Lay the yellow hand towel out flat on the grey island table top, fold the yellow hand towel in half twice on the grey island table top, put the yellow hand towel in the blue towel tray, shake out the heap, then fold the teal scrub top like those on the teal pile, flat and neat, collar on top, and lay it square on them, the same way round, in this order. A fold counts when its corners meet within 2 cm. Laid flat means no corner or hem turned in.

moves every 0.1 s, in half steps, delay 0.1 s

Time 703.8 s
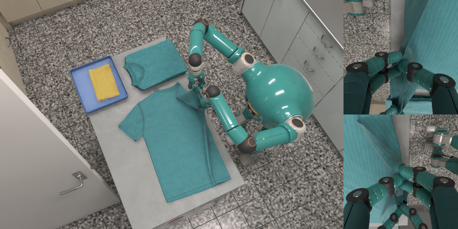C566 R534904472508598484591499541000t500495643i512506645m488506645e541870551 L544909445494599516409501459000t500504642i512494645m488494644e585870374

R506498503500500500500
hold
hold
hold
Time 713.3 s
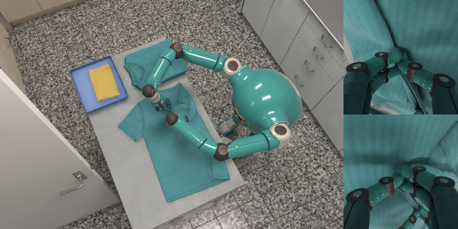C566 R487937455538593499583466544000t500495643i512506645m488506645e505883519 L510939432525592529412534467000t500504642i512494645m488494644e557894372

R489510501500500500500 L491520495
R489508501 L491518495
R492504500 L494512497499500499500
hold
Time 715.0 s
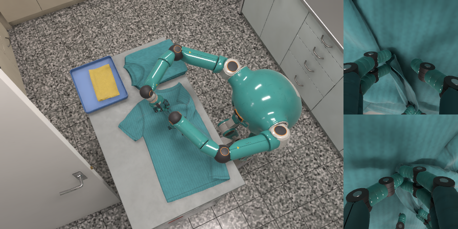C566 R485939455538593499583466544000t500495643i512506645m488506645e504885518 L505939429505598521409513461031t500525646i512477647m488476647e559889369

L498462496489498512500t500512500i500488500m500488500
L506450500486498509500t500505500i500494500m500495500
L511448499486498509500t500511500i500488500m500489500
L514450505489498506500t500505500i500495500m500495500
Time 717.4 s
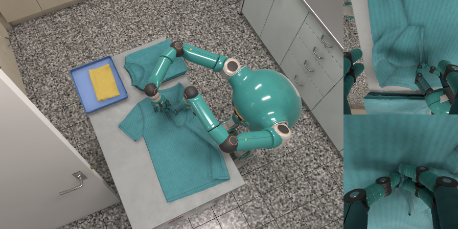C566 R485941455527596494587478543009t500487645i512513646m488513646e506884523 L517905439496599510409500459109t500564645i512438647m488437647e563867375

R499482504492502506500t500496500i500504500m500504500 L475524507t500490500i500508500m500509500
R496478504490502505500t500491500i500509500m500509500 L471530511t500491500i500511500m500512500e490510520
R496478504490502505500t500497500i500504500m500503500 L471530511t500492500i500511500m500512500
R497480506490502508500t500493500i500507500m500507500 L471528511500498500500t500495500i500511500m500512500
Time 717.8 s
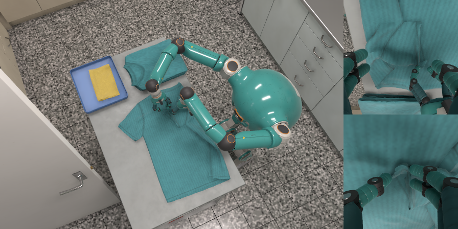C566 R484936456522597486589486543030t500475646i512523647m488523647e508882529 L511910441496599510409500459085t500552645i512449647m488451647e561870379

R501480511490502505500t500497500i500504500m500504500 L469528513t500495500i500511500m500512500
R503474532489502503500t500494500i500506500m500506500 L468526514t500494500i500511500m500510500
R506470556486502501500t500497500i500504500 L468526514500500497500t500493500i500511500m500505500
R508470566484502499500t500495500i500505500m500505500 L469526513t500492500i500505500m500505500
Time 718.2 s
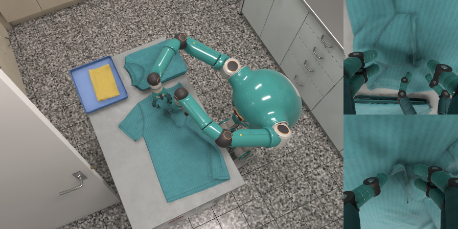C566 R485931462519596478590492543041t500470646i512529647m488529647e514880538 L504916443497599510409502459066t500545645i512462647m488462647e558874386

R506470568486502498500 L471526514501500499500t500491500i500505500m500505500
R506470568487502499500t500496500i500504500m500504500 L469528513503502497500t500490500i500504500m500505500
R508470566487500499500t500496500i500504500m500504500 L469528513t500495500i500505500m500505500
R506470568487500499500t500496500i500504500m500504500 L468526514501500499500t500495500i500504500m500504500
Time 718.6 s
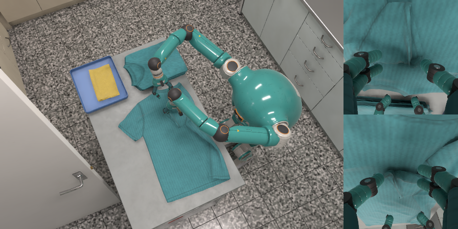C566 R486924477519593467591496542050t500466646i512533647m488533647e524879551 L498922446500599511409505460051t500535645i512467647m488467647e556878395

R506470568486502498500t500496500i500504500m500504500 L468526514501500499500t500495500i500505500m500505500
R508468566486502498500t500496500i500504500m500504500 L468526514501500496500
R507470561487502499500 L472524513t500499500m500501500
R506482538 L485516508t500493499i500506499m500506499
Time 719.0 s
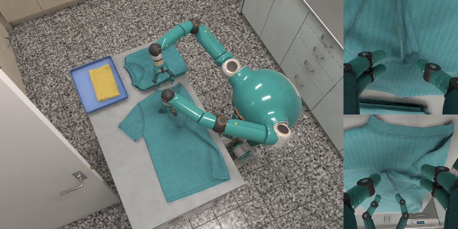C566 R487918489519589459591499541058t500462646i512537647m488537647e532878559 L492927449503599512409507460043t500531645i512471647m488471647e556882406

R502494513 Lt500497499i500503499m500502499
Lt500492499i500505499m500506499
R499500499500500500500 Lt500502500i500497500m500498500
R500500500 Lt500502501
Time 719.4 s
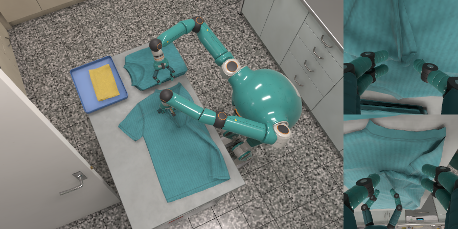C566 R488917492519588457591500541060t500461646i512538647m488538647e535878561 L491929449502599512409507460033t500525645i512475646m488475646e557883413

R503500497 L501500499m500497501 B500499500
R504500493 L504500493 B500496500
R505500488 L505500488 B500494500
R508502485 L508500485 B500491500
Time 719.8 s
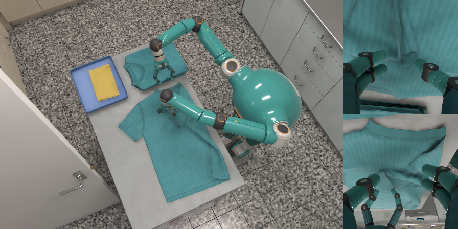C566 R488916492519588457591500541060t500461646i512538647m488538647e535878562 L491928449502599512409507460040t500529646i512472646m488472647e556883409

R510502482 L510500482 B501489500
R513500480 L512500478 B501487500
R513500477 L513502477 B501486500
R513500474 L516500474e500492449 B501485500
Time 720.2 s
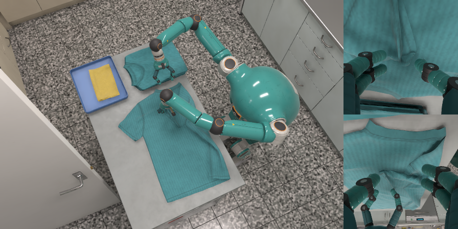C566 R488917492519588457591500541060t500461646i512538647m488538647e531878566 L491929449502599512409507459040t500529646i512472646m488472647e552883402

R516500474e494500495 L516500474 B501485500
R516500474 L516500474 B501485500
R516498474 L514498475 B500485499
R514502475 L514502475 B500486499
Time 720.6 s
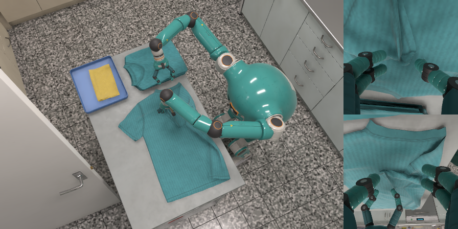C566 R488917492519588457591500541060t500461646i512538647m488538647e527878571 L491929449502599512409507460040t500529646i512472646m488472647e549881398

R513500480 L513498480 B501488500
R510500482 L510500482 B501490500
R508500483 L508500483 B501492500
R505498488 L507500490 B500494500
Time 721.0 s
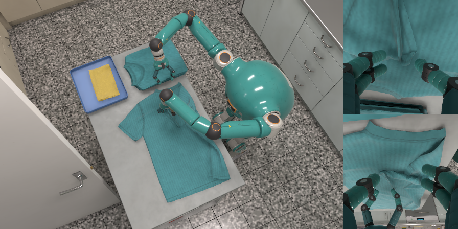C566 R488917492519588457591500541060t500461646i512538647m488538647e523878574 L491929449502599512409507460040t500529646i512472646m488472647e548881396

R504498496 L505500494 B500496500
R501500499
hold
hold
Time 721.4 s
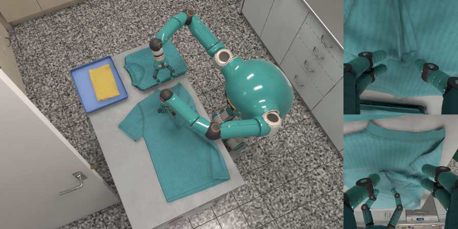C566 R488917492519588457591500541060t500461646i512538647m488538647e523878575 L491929450502599512409507460040t500529646i512472646m488472647e548881396

L500500500
hold
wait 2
L486512504499500501500
L472524507499500504500t500495499i500503500m500503499
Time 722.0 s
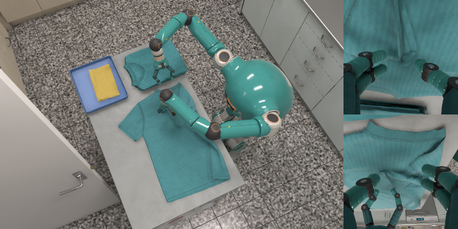C566 R488917492519588457591500541060t500461646i512538647m488538647e523878575 L490929450502599512409506460040t500529646i512472646m488472647e547881397

L466532507499500504500t500497500m500504500
L469532507499500504500t500495500i500504500m500505500
L480528504t500496500i500504500m500504500
L493524502t500497500i500504500m500504500
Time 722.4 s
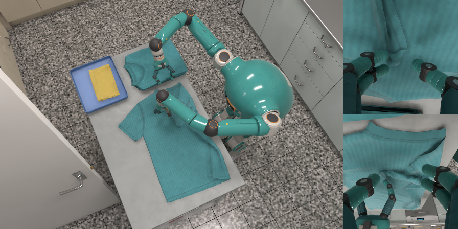C566 R487917492519588457591500541060t500461646i512538647m488538647e523878575 L484935451500599511409504460032t500524645i512475646m488476647e546885402

L499524501t500495498i500504499m500504499
L500524503t500499500i500502500m500501500
L500524500t500495499i500503499m500503499
L500522500t500502501i500500501m500500501
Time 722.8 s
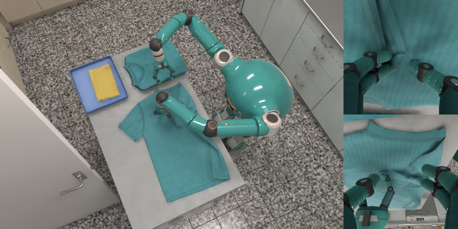C566 R488917492519588457591500541060t500461646i512538647m488538647e523878575 L484941451499599511409504460024t500520645i512479646m488480646e545888402

L500514500t500502501
hold
Lm500499500
hold
Lm500501500
L501502501t500494498i500504499m500504499
L503502503500498500500t500489497i500508498m500508498
